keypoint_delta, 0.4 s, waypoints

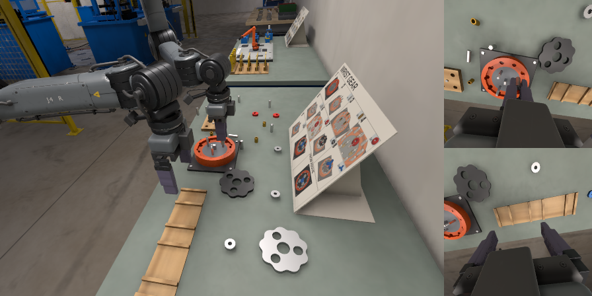R -127 349 388, 0 100 0, -18 0 -98, 94. L -30 393 601, 0 100 0, -18 0 -98, 11. Base. Camera 506, -4 59 80, 100 7 0

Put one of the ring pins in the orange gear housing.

R500501500499499501499500501 L493528487504500509500500487 B500500499
